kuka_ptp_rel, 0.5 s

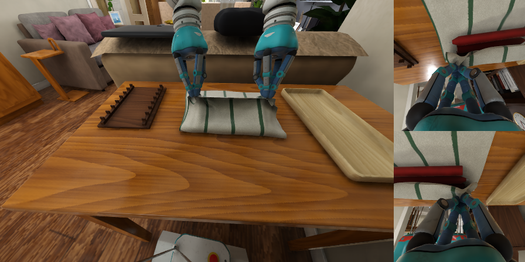R joints 87 19 -90 48 -64 98 -8, 474 -104 826, -50 -6 -87, -53 -77 36, 0, tips 0 -6 124, 9 0 126, 0 6 128, -5 0 127. L joints 86 28 -90 63 -54 83 3, 454 73 823, -48 -20 -85, 69 -69 -22, 0, tips 0 6 125, 9 0 126, 0 -6 128, -5 0 127. Torso joints 388. Base. Head 10 45. Camera 158 14 981, 70 12 -71, 17 -98 0

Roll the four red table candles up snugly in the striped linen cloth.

R: PTP_REL {A1 1.18, A2 -1.43, A3 0.34, A4 -3.98, A5 0.28, A6 2.07, A7 -1.84}
R: SET_thumb({thumb_x 0.0, thumb_y -4.1, thumb_z 3.2})
R: SET_index({index_x 8.1, index_y 0.0, index_z 5.5})
R: SET_middle({middle_x 0.0, middle_y 8.8, middle_z 5.6})
R: SET_ring({ring_x -8.6, ring_y 0.0, ring_z 5.6})
L: PTP_REL {A1 1.32, A2 -4.20, A3 -0.12, A4 -9.19, A5 1.89, A6 7.19, A7 -1.76}
L: SET_thumb({thumb_x 0.0, thumb_y 5.8, thumb_z 3.6})
L: SET_index({index_x 7.8, index_y 0.0, index_z 5.4})
L: SET_middle({middle_x 0.0, middle_y -8.5, middle_z 5.6})
L: SET_ring({ring_x -9.2, ring_y 0.0, ring_z 6.1})
